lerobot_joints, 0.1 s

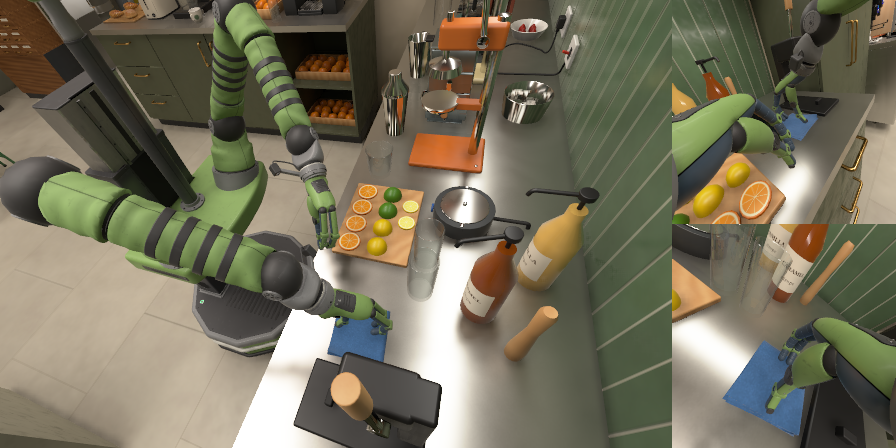R joints 7 24 2 98 -22 22 -4, 696 -313 35, -1 0 -100, 99 17 -1, 62, tips 15 2 145, 23 79 144, 6 80 144. L joints -33 30 -2 112 -54 -11 51, 569 -158 89, 7 -47 -88, -77 54 -34, 5, tips 15 -31 146, 23 -51 144, 6 -51 144. Torso joints 374. Camera 828 -546 707, -30 56 -77, 94 32 -14
{"right_j1.pos": 6.7, "right_j2.pos": 24.1, "right_j3.pos": 1.9, "right_j4.pos": 97.8, "right_j5.pos": -21.6, "right_j6.pos": 22.3, "right_j7.pos": -4.2, "right_grip.pos": 53, "right_thumb_x.pos": 15.3, "right_thumb_y.pos": 2.5, "right_thumb_z.pos": 145.3, "right_index_x.pos": 23.1, "right_index_y.pos": 79.5, "right_index_z.pos": 143.7, "right_middle_x.pos": 6.0, "right_middle_y.pos": 79.6, "right_middle_z.pos": 143.6, "left_j1.pos": -33.2, "left_j2.pos": 29.6, "left_j3.pos": -2.2, "left_j4.pos": 112.5, "left_j5.pos": -54.2, "left_j6.pos": -11.3, "left_j7.pos": 51.0, "left_grip.pos": 4, "left_thumb_x.pos": 14.6, "left_thumb_y.pos": -31.0, "left_thumb_z.pos": 146.5, "left_index_x.pos": 22.9, "left_index_y.pos": -51.1, "left_index_z.pos": 143.6, "left_middle_x.pos": 6.0, "left_middle_y.pos": -51.2, "left_middle_z.pos": 143.9, "t1.pos": 374.0}

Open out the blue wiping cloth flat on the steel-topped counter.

{"right_j1.pos": 7.0, "right_j2.pos": 24.9, "right_j3.pos": 1.5, "right_j4.pos": 98.6, "right_j5.pos": -21.9, "right_j6.pos": 20.4, "right_j7.pos": -4.1, "right_grip.pos": 53, "right_thumb_x.pos": 15.4, "right_thumb_y.pos": 2.0, "right_thumb_z.pos": 145.1, "right_index_x.pos": 23.0, "right_index_y.pos": 80.3, "right_index_z.pos": 143.9, "right_middle_x.pos": 6.0, "right_middle_y.pos": 79.9, "right_middle_z.pos": 143.6, "left_j1.pos": -33.2, "left_j2.pos": 29.6, "left_j3.pos": -2.3, "left_j4.pos": 112.5, "left_j5.pos": -54.1, "left_j6.pos": -11.3, "left_j7.pos": 50.9, "left_grip.pos": 4, "left_thumb_x.pos": 14.4, "left_thumb_y.pos": -31.0, "left_thumb_z.pos": 146.5, "left_index_x.pos": 22.6, "left_index_y.pos": -51.5, "left_index_z.pos": 144.3, "left_middle_x.pos": 5.9, "left_middle_y.pos": -51.1, "left_middle_z.pos": 143.9, "t1.pos": 374.0}
